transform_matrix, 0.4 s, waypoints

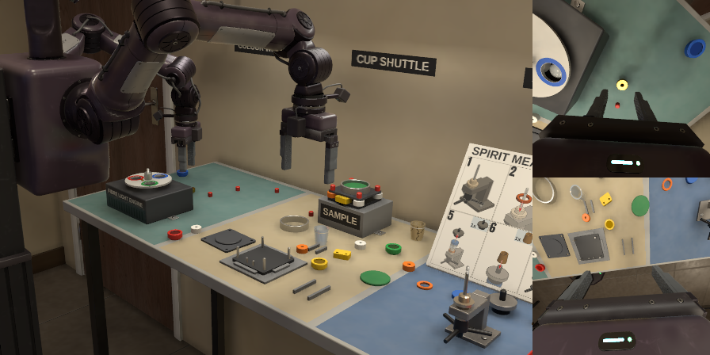R 363 -495 1120, 0 0 -100, 0 -100 0, 110. L 517 155 954, -1 0 -100, 86 50 -1, 47. Base. Camera -482 -1312 1485, 64 71 -31, 75 -67 1
right matrix: 1.000 0.000 -0.002 0.363 0.000 -1.000 0.002 -0.495 -0.002 -0.002 -1.000 1.120; gripper: 0.110
left matrix: -0.504 0.864 -0.008 0.517 0.864 0.504 0.001 0.155 0.005 -0.006 -1.000 0.954; gripper: 0.047
base: 0.000 0.000 0.000

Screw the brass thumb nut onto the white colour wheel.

right matrix: 1.000 0.000 -0.003 0.362 0.000 -1.000 0.003 -0.495 -0.003 -0.003 -1.000 1.120
left matrix: -0.670 0.742 -0.005 0.523 0.742 0.670 0.005 0.151 0.006 0.000 -1.000 0.876
